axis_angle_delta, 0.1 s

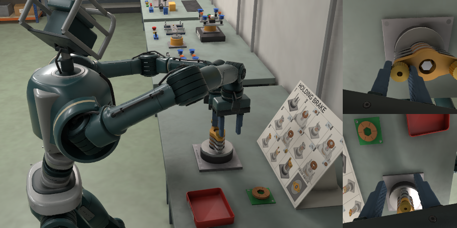R 508 -155 207, 0 1 -100, -100 7 0, 47. L 546 49 135, 0 0 -100, -46 -89 0, 28. Base. Camera -27 -1226 883, 27 85 -46, 95 -31 -1

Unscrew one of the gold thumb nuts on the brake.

right position: 0.0 0.0 0.0
left position: 0.0 0.1 0.1; rotation: 0.00 0.00 1.00 11.5; gripper: 0.0
base: 0.0 0.0 0.0
